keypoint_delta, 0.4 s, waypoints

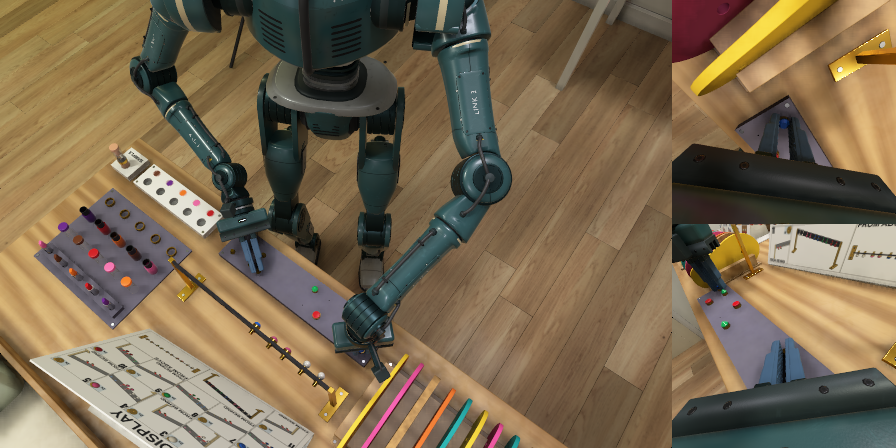R -204 1018 456, 27 49 -83, -95 0 -31, 6. L 25 1024 272, -1 100 0, -99 -1 -12, 15. Base. Camera 1037, -2 88 48, 100 3 0

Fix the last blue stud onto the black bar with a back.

R500475495495506503504507506 L499477508511499491482499487 B500500500
